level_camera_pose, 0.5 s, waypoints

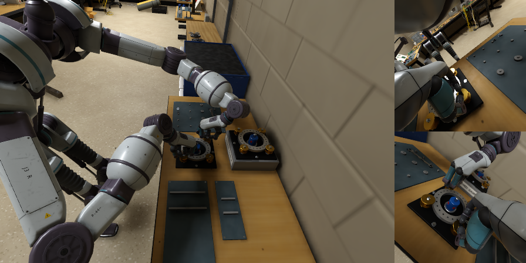R -3 703 607, 0 100 -2, 97 1 25, 3, tips 23 41 134, 27 72 135, 9 56 79. L 111 702 735, 0 100 1, 100 0 -9, 3, tips 24 -40 134, 27 -72 136, 9 -56 79. Base. Camera 1554, 6 66 75, 100 -8 0
R499676402500600498597501525003t500500500i500500500m500500500 L528675434500600501600500491003t500500500i500500500m500500500 B500500500

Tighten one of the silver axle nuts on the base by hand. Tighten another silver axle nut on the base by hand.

R500676402499600500545501589007t501499500i500504500m500500507 L529676434500600500573500569007t500501500i499495500m500500508
